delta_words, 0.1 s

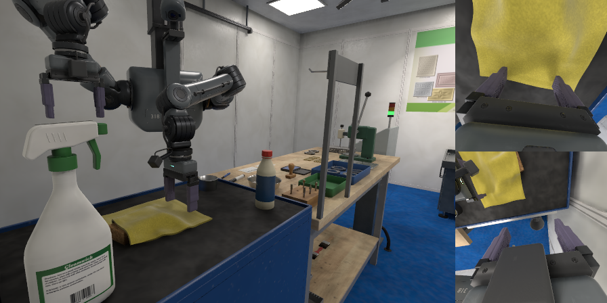R -358 20 588, 0 100 0, -68 0 -73, 94. L -129 266 658, 0 100 0, -73 0 69, 94. Base. Camera 1254, 0 18 98, 100 -2 0

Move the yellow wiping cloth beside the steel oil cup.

L down 6 tipaway 0 B500500500
